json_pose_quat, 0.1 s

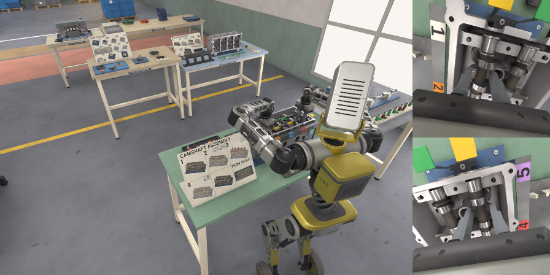R 541 -241 159, 0 0 -100, -98 -20 0, 34. L 477 71 157, 0 -1 -100, 98 20 0, 34. Base. Camera -543 699 1042, 76 -19 -62, -27 -96 -3
{"right": {"position": [0.541, -0.241, 0.159], "rotation": [0.001, -0.775, 0.632, -0.002], "gripper": 0.034}, "left": {"position": [0.477, 0.071, 0.157], "rotation": [0.005, 0.632, 0.775, -0.004], "gripper": 0.034}, "base": [0.000, 0.000, 0.000]}

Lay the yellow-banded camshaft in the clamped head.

{"right": {"position": [0.540, -0.240, 0.162], "rotation": [0.000, -0.775, 0.632, -0.002]}, "left": {"position": [0.476, 0.072, 0.160], "rotation": [0.004, 0.632, 0.775, -0.004]}}
